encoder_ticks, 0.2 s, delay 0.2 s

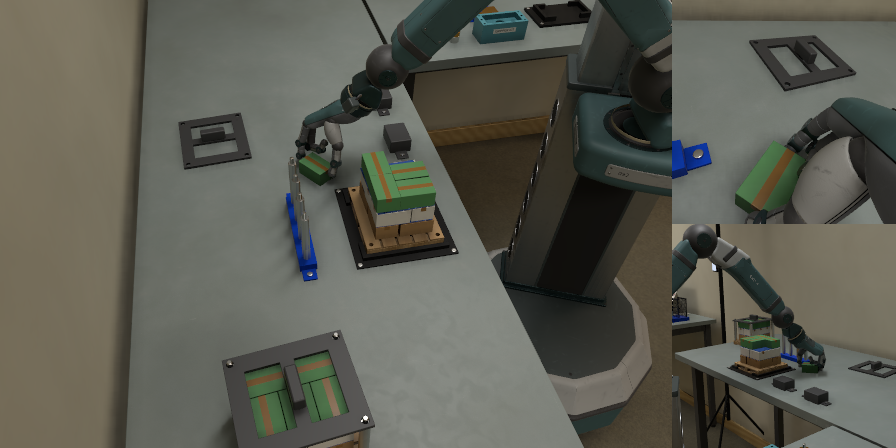R joints 78 34 105 5 44, 223 -586 23, 44 -3 -90, -37 -92 -15, 39, tips 15 10 124, 15 84 126, 7 43 74. Torso joints 524. Base. Camera 1054 -329 769, -67 -18 -72, -25 97 -1
2932,2439,3244,2101,2553,39,15,10,124,15,84,126,7,43,74,524,0,0,2048

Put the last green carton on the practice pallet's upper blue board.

2931,2443,3227,2126,2518,21,16,22,123,16,72,125,7,43,70,524,0,0,2048
